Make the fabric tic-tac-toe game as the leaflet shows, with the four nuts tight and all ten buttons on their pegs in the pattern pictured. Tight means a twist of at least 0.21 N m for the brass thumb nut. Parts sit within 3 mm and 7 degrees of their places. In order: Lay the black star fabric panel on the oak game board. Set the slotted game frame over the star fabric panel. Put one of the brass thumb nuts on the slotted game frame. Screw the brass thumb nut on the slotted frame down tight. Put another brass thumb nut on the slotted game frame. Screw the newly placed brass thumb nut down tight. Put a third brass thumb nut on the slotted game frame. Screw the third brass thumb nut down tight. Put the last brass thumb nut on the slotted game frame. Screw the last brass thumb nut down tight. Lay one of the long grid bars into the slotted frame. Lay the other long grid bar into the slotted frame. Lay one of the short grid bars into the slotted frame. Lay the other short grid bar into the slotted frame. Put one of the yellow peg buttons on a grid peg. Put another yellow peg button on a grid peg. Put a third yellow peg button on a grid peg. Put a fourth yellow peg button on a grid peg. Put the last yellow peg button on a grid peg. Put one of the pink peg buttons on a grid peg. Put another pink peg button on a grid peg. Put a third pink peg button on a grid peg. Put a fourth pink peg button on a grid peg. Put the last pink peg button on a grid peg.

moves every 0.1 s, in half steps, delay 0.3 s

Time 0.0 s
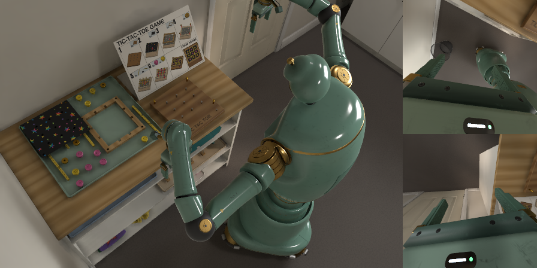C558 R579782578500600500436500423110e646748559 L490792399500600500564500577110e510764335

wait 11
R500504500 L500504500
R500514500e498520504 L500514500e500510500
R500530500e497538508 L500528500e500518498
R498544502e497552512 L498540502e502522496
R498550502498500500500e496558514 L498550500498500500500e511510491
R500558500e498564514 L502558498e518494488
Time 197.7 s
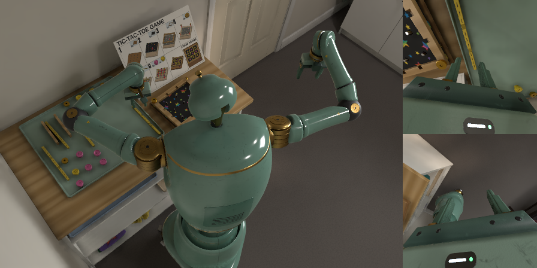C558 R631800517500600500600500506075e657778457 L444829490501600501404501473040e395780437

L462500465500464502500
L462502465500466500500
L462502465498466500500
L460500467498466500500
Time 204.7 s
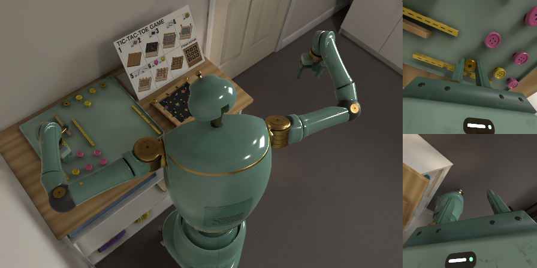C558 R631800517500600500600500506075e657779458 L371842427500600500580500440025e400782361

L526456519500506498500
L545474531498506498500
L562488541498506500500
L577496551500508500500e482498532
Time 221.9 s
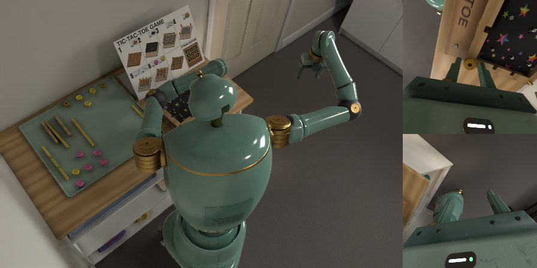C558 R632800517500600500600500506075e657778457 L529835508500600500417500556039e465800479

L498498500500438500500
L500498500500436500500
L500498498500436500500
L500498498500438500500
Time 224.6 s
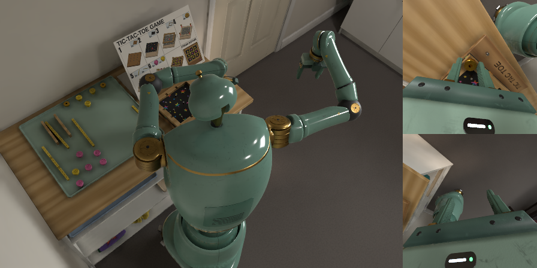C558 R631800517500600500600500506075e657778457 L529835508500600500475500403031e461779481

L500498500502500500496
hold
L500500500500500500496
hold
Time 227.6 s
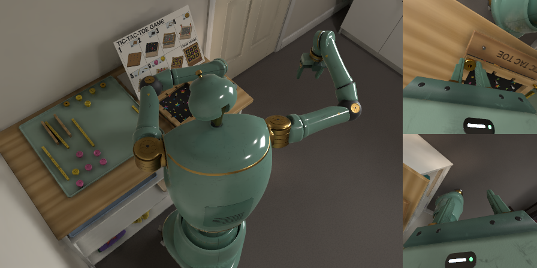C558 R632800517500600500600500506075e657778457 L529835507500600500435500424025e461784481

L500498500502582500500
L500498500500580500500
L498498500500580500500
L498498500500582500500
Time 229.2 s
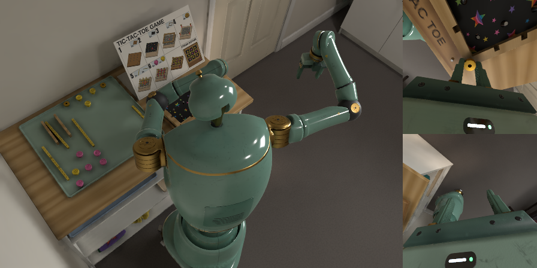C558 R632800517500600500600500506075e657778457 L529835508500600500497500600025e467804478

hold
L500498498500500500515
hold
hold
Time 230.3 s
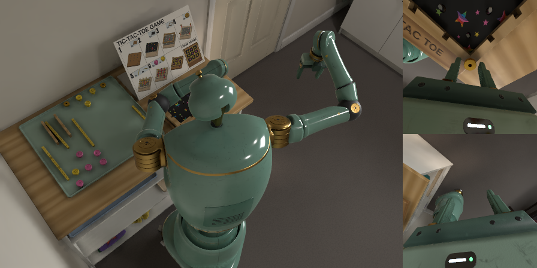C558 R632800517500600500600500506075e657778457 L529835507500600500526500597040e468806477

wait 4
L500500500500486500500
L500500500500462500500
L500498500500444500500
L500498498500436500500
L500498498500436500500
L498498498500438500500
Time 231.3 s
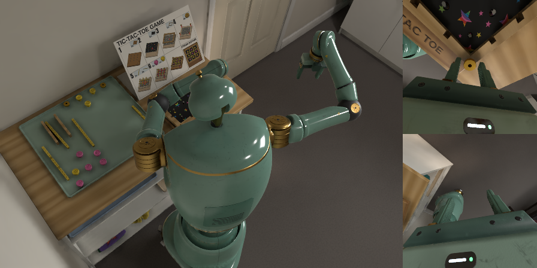C558 R632800517500600500600500506075e657778457 L529835508500600500513500599040e468805478

L498498500500438500500
L500498500500436500500
L502498498500436500500
L500500498500438500500
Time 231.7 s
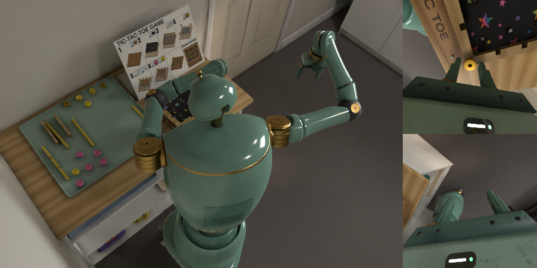C558 R632800517500600500600500506075e657778457 L529835507499600500468500595040e465800479

L500498500502438500500
L500498500502438500500
L500498498500438498500
L498498498500436498500
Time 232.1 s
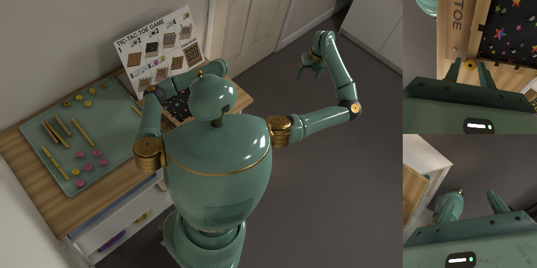C558 R632800517500600500600500506075e657778457 L529835507499600500428500570040e464795480

L498500500500436500500
L498498500500438500500
L500498498500438500500
L500498498500438500500
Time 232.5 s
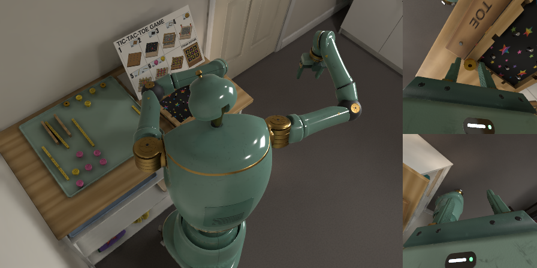C558 R631800517500600500600500506075e657778457 L529835507500600500405500530040e462790481

L500500498500438500500
L500500498500438500500
L500498498500436500500
L500498500500436500500
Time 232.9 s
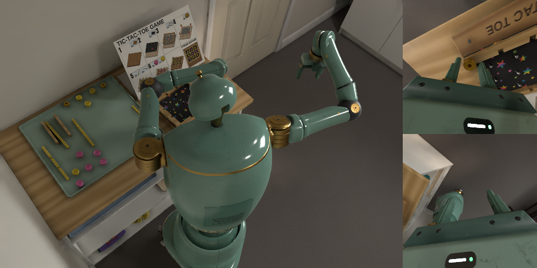C558 R631800517500600500600500506075e657778457 L529835507500600500401500484040e462785481

L498498500500438500500
L500498500500438500500
L500498500500438500500
L500498498500436498500
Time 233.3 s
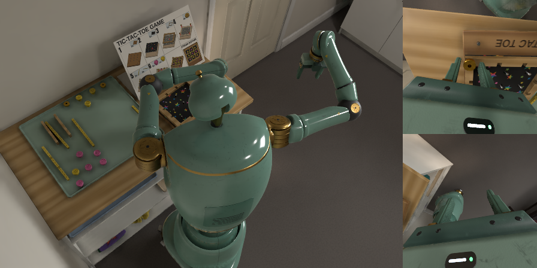C558 R631800517500600500600500506075e657778457 L529835507500600500419500441040e461781481

L500498498500436498500
L500500498500452500500
L500498500500476500500
hold
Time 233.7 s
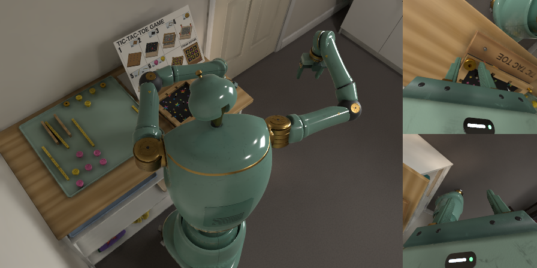C558 R632800517500600500600500506075e657778457 L529835508500600500454500411040e461776481

hold
L500500498
hold
hold
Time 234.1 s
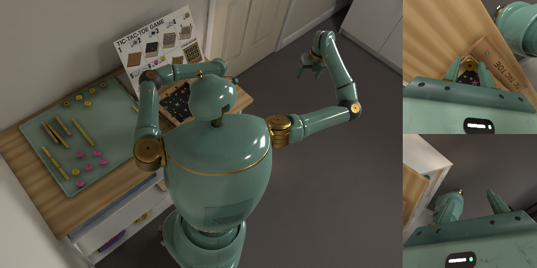C558 R632800517500600500600500506075e657778457 L529835508500600500475500403040e461774481

L500498498
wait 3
L500500500500500500496
hold
L500498498500500500496
L500498498
L500498498500500500496
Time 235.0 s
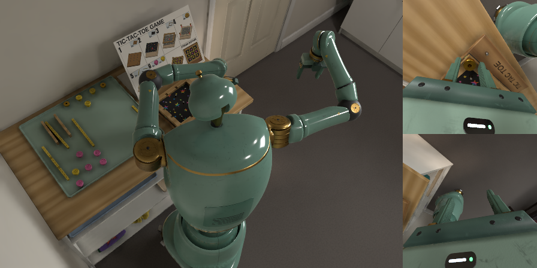C558 R631800517500600500600500506075e657778457 L529835507500600500475500403036e462774481

hold
L500500500500500500496
hold
L498500500500500500496
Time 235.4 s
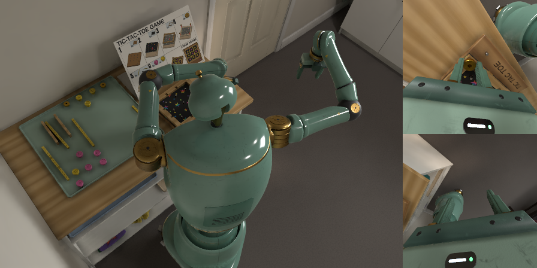C558 R631800517500600500600500506075e657778457 L529835507500600500475500403028e462774481

hold
hold
hold
hold
L500500498
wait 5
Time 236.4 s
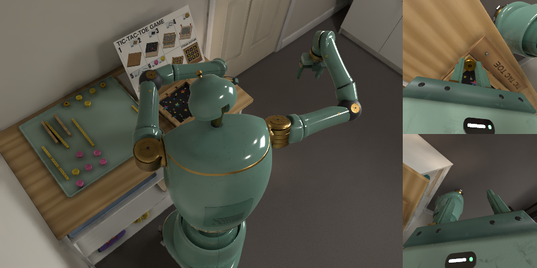C558 R631800517500600500600500506075e657778457 L529835507500600500475500403025e462774481

hold
L500498500
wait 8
L500498498500518500500
L500498498500550500500
L500498498500574500500
L500498498500582500500
L500498498500582500500
L500498500500580500500
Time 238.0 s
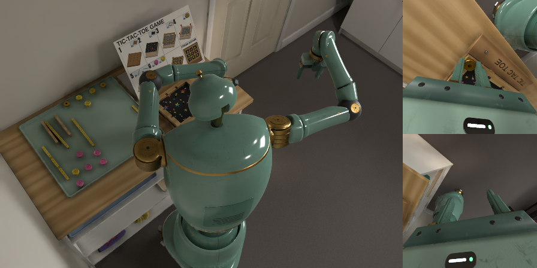C558 R632800517500600500600500506075e657778457 L529835507500600500459500409025e462775481

L500498500500580500500
L500498500500582500500
L498498498500582500500
L498498498500582500500
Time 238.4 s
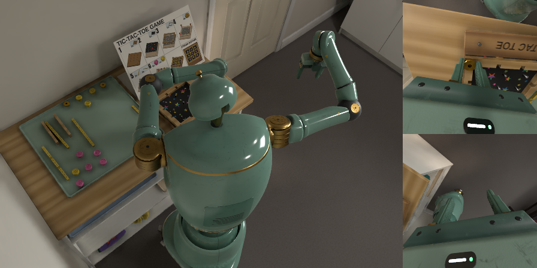C558 R631800517500600500600500506075e657778457 L529835507500600499415500447025e461781481

L500498498500582500500
L500498498500580500500
L500498500500580500500
L500498500500582500500
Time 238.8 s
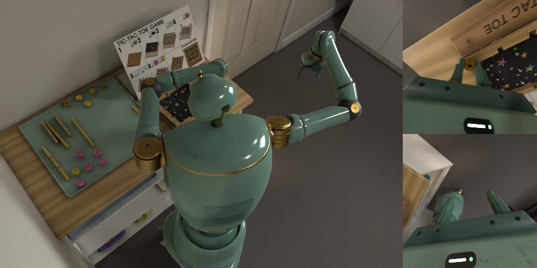C558 R632800517500600500600500506075e657778457 L529835507499600500400499505025e462787481

L500498500500582498500
L500498498500582498500
L500498498500580500500
L500498498500580500500
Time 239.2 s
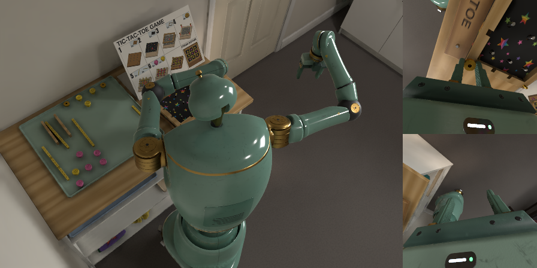C558 R631800517500600500600500506075e657778457 L529835507499600500420499560025e463792481

L500498498500582500500
L500498498500582500500
L500498498500582500500
L500498498500564500500
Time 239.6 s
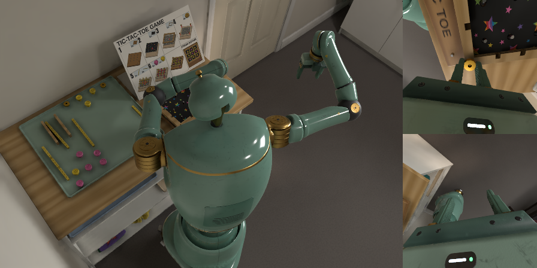C558 R632800517500600500600500506075e657778457 L529835507499600500467500594025e464798480

L500498498500532500500
hold
hold
L500498498500500500514
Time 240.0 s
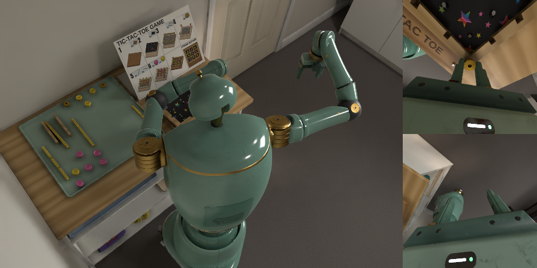C558 R632800517500600500600500506075e657778457 L529835508499600501522500598025e466802478

hold
hold
hold
hold
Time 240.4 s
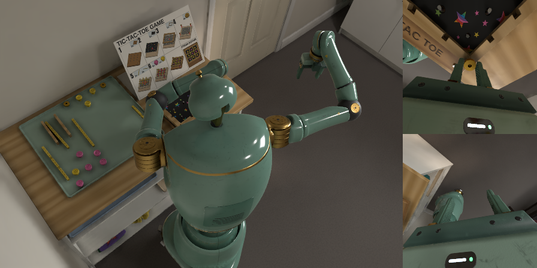C558 R631800517500600500600500506075e657778457 L529835508500600501526500597039e466802478

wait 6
L500500500500486500500
L500500500500462500500
L500498500500444500500
L500498498500436500500
L500498498500436500500
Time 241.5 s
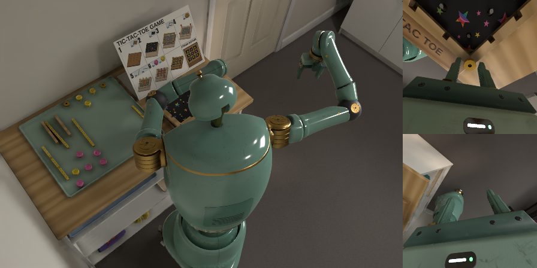C558 R631800517500600500600500506075e657778457 L529835508499600500519500598039e466802478

L500498498500436500500
L500498498500438500500
L498498498500438500500
L498500500500438500500
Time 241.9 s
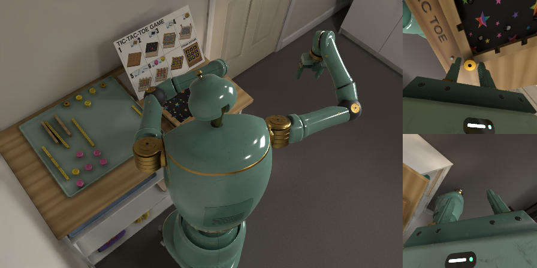C558 R631800517500600500600500506075e657778457 L529835508499600500473500596039e465797480

L500500500500436500500
L500498500502436500500
L500498498502438500500
L500498498500438498500
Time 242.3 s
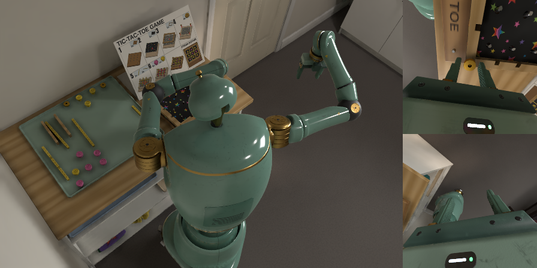C558 R631800517500600500600500506075e657778457 L529835508499600500433500574039e463793481

L500498498500438498500
L498498500500436500500
L500498498500436500500
L500498498500438500500
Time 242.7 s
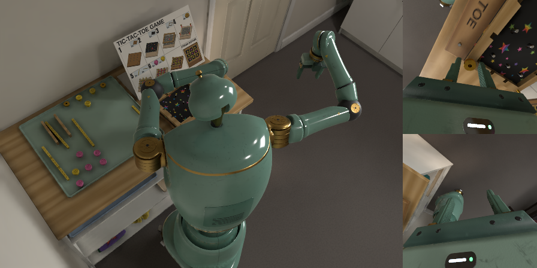C558 R632800517500600500600500506075e657778457 L529835507500600500407500536039e462788481

L500498498500438500500
L500500500500438500500
L500500500500438500500
L500498498500438500500
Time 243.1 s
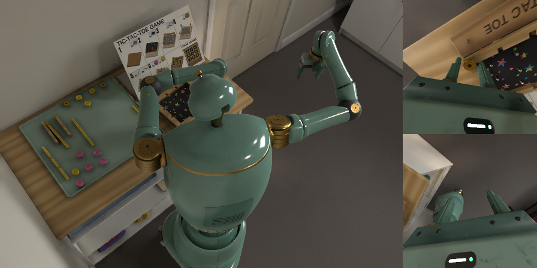C558 R631800517500600500600500506075e657778457 L529835507499600500400499491039e462783481

L500498498500436500500
L500498498500436500500
L500498500500438500500
L500498500500438500500
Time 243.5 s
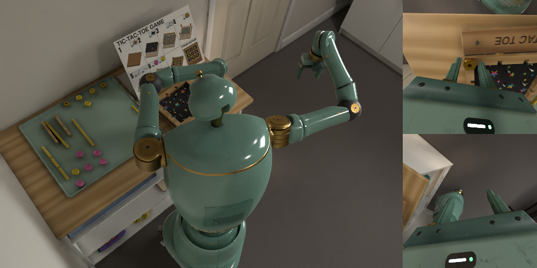C558 R631800517500600500600500506075e657778457 L529835507500600500415499447039e462779481

L500498500500436500500
L500500498500436500500
L500498500500452498500
L500498500500476498500
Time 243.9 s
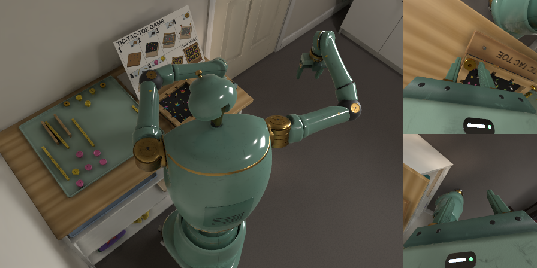C558 R631800517500600500600500506075e657778457 L529835508500600499448499414039e462774481

L498498500500494500500
L500500498
hold
hold
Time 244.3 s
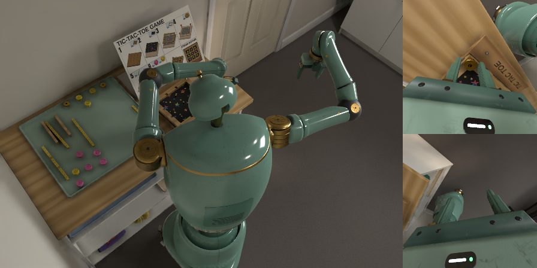C558 R631800517500600500600500506075e657778457 L529835508501600500475500403039e462771481

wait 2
L498498498500500500496
hold
L500498498500500500496
hold
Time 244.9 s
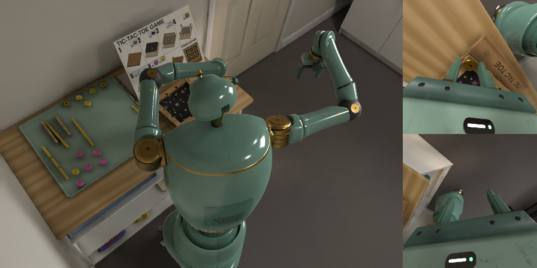C558 R631800517500600500600500506075e657778457 L529835508500600499474499403039e462771481

L500500500500500500496
hold
L500500500500500500496
L500498498
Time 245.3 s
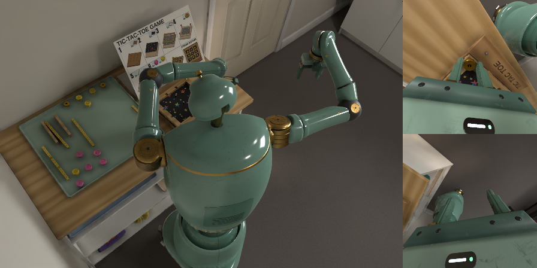C558 R632800517500600500600500506075e657778457 L529835507500600499474499403027e462771481

hold
hold
L500498498500500500496
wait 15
L500498498500518500500
L500498498500550500500
L500498498500574500500
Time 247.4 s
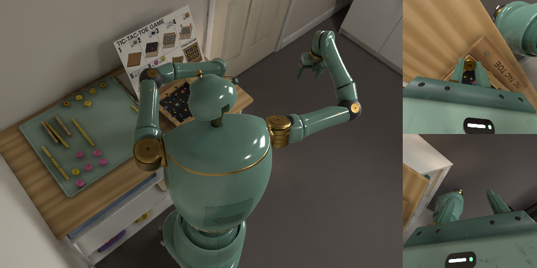C558 R631800517500600500600500506075e657778457 L529835508500600499474499403025e462771481

L500498500500582500500
L498498500500582500500
L498498500500580500500
L498498500500580500500
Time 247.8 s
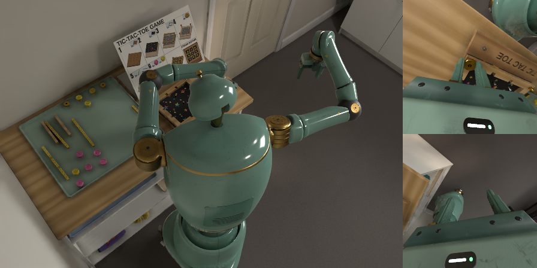C558 R631800517500600500600500506075e657778457 L529835508500600499440499420025e462774481

L500498500500582500500
L500498500500582500500
L500498500500582500500
L498498498500580500500
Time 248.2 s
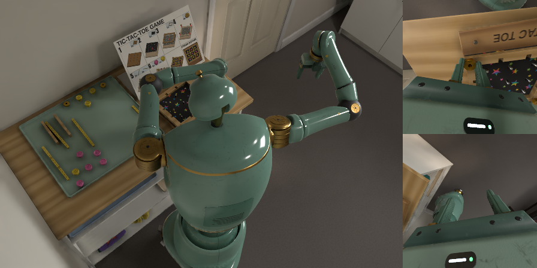C558 R632800517500600500600500506075e657778457 L529835508499600499405499468025e462780481

L498498498500580500500
L498498498500582500500
L500498498500582500500
L500498498500582500500
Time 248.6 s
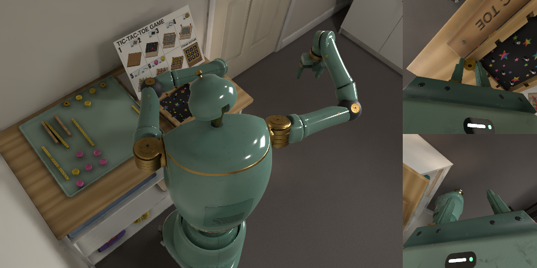C558 R632800517500600500600500506075e657778457 L529835508499600500404499526025e462786481

L500498498500582500500
L500498498500582500500
L500498498500582500500
L500498498500580500500
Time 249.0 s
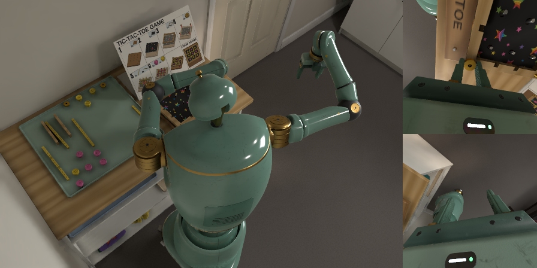C558 R631800517500600500600500506075e657778457 L529835508499600500436499577025e463791481

L500498498500580500500
L500498498500582500500
L500498498500564500500
L500498498500532500500
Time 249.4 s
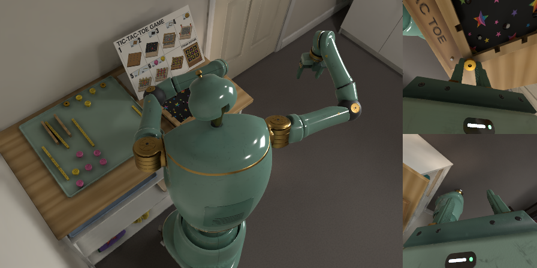C558 R632800517500600500600500506075e657778457 L529835508499600501489499599025e464797480

hold
hold
L500498498500500500514
hold
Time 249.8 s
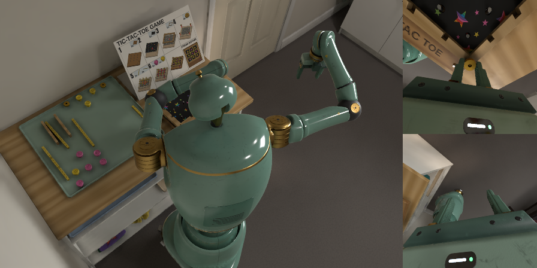C558 R631800517500600500600500506075e657778457 L529835508499600501526499597025e465801479

hold
hold
hold
hold
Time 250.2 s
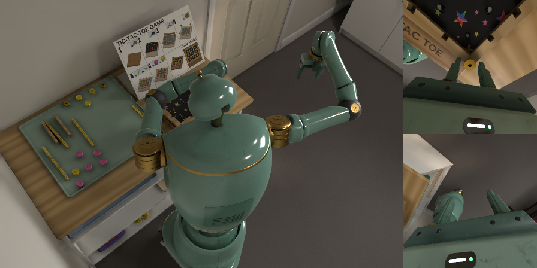C558 R631800517500600500600500506075e657778457 L529835508499600501526499596039e465801479

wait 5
L500500500500486500500
L500500500500462500500
L498498500500444500500
L498498498500436500500
L500498498500436500500
L500498498500438500500
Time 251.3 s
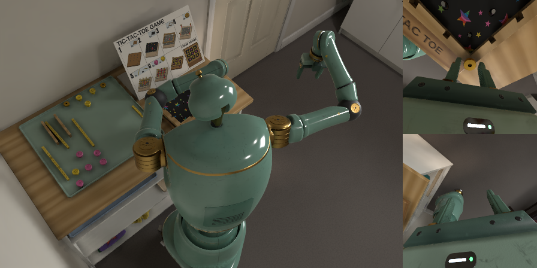C558 R631800517500600500600500506075e657778457 L529835508499600501514499599039e465799479

L500500498500438500500
L500498500500436500500
L500498500500436500500
L500498498500438500500
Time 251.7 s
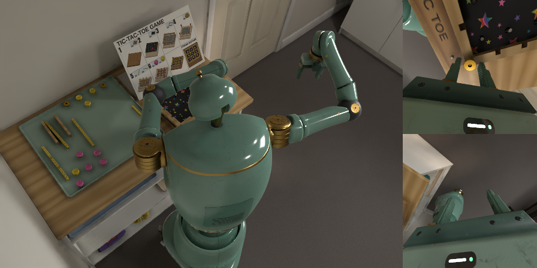C558 R632800517500600500600500506075e657778457 L529835508499600500468499595039e464794480

L500498498500438500500
L498500498500436500500
L498498500502436500500
L500498498502438500500
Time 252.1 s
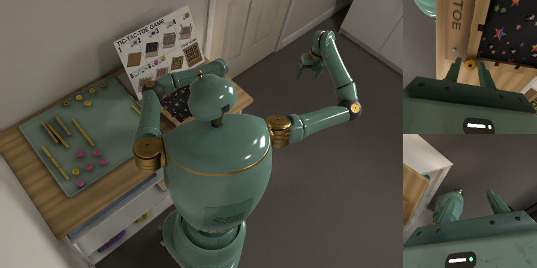C558 R632800517500600500600500506075e657778457 L529835508498600500429499570039e463789481

L500498498500438500500
L500500498500438498500
L500498500500438500500
L500498500500438500500
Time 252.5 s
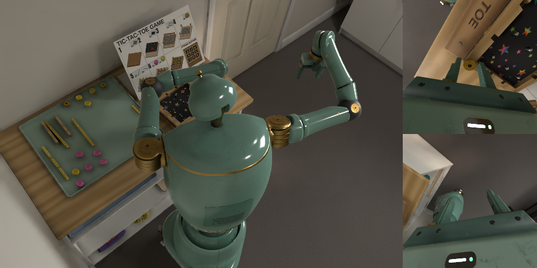C558 R631800517500600500600500506075e657778457 L529835508498600500405498531039e462785481

L500498500500436500500
L498500498500436500500
L500498498500438500500
L500498498500438500500
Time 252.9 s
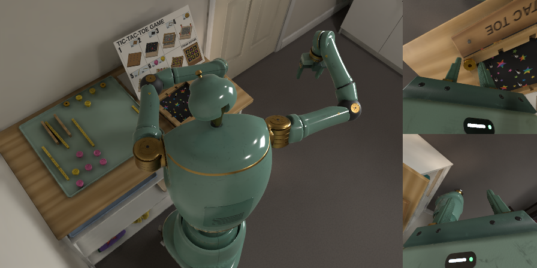C558 R631800517500600500600500506075e657778457 L529835508499600499401499485039e462780481

L500498500500438500500
L500498500500438500500
L500498498500436500500
L500498498500436500500
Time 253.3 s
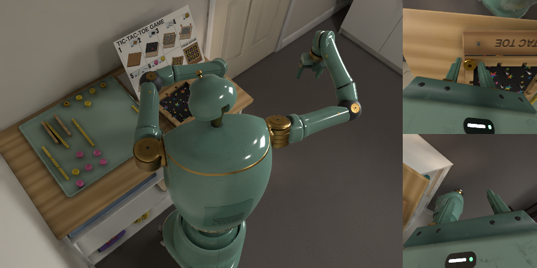C558 R631800517500600500600500506075e657778457 L529835507499600499418499442039e462776481

L498500498500438500500
L500500500500452500500
L500498500500476500500
hold
